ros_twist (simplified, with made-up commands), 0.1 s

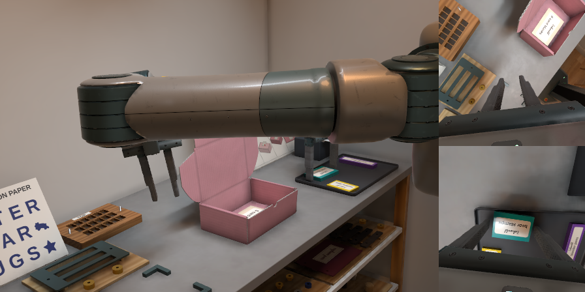R 680 -472 19, 0 0 -100, -6 -100 0, 118. L 648 234 182, 1 -21 -98, -66 -74 15, 40. Base. Camera -241 964 646, 66 -69 -30, -73 -69 -4

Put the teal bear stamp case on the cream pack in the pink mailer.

right_twist: {linear: {x: -0.004, y: 0.001, z: 0.000}, angular: {x: -0.01, y: -0.04, z: 0.00}}
right_gripper: {position: 0.118}
left_twist: {linear: {x: 0.000, y: 0.000, z: 0.000}, angular: {x: 0.00, y: 0.00, z: 0.00}}
left_gripper: {position: 0.040}
cmd_vel: {linear: {x: 0.000, y: 0.000}, angular: {z: 0.00}}
